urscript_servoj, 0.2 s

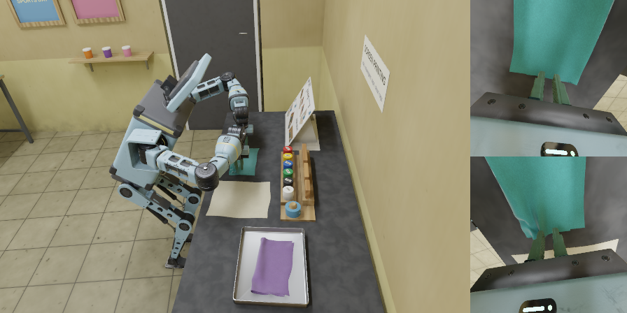R joints 117 31 -81 109 87 -97 -13, 473 -109 41, 0 0 -100, 100 0 0, 16. L joints 137 29 -105 108 -81 78 -14, 477 103 39, -1 0 -100, -100 0 1, 16. Torso joints 308. Base. Camera 707 -1500 1112, -14 80 -58, 99 12 -9
servoj([2.0422, 0.5459, -1.4110, 1.9107, 1.5151, -1.7009, -0.2212]) # right
rq_move(217) # right
servoj([2.3943, 0.5080, -1.8411, 1.8847, -1.4114, 1.3700, -0.2369]) # left
rq_move(217) # left
set_torso([0.308])
set_base([0.000, 0.000, 0.0000])

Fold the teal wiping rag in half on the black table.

servoj([2.0454, 0.5396, -1.4372, 1.8729, 1.5045, -1.6748, -0.2498]) # right
rq_move(229) # right
servoj([2.3931, 0.4930, -1.8648, 1.8436, -1.4093, 1.3498, -0.2687]) # left
rq_move(228) # left
